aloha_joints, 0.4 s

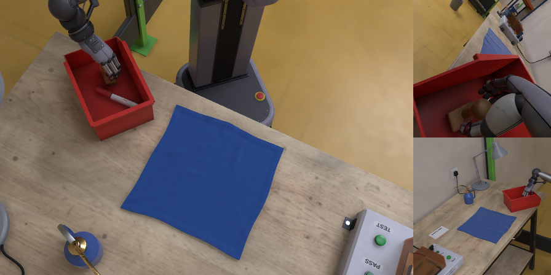R joints 112 142 90 107 -69 -91 -61, 167 -486 59, 0 0 -100, 87 50 0, 54, tips 13 6 104, 18 73 105, 3 73 106, -11 73 102. Torso joints 755. Camera 824 -495 1054, -34 18 -92, 33 94 6
[1.955, 2.476, 1.571, 1.873, -1.212, -1.590, -1.062, 0.67, 0.013, 0.006, 0.104, 0.018, 0.073, 0.105, 0.003, 0.073, 0.106, -0.011, 0.073, 0.102, 0.755]

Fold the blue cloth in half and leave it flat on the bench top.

[1.953, 2.473, 1.577, 1.872, -1.209, -1.593, -1.058, 0.67, 0.013, 0.005, 0.104, 0.018, 0.073, 0.105, 0.003, 0.073, 0.106, -0.010, 0.073, 0.102, 0.755]
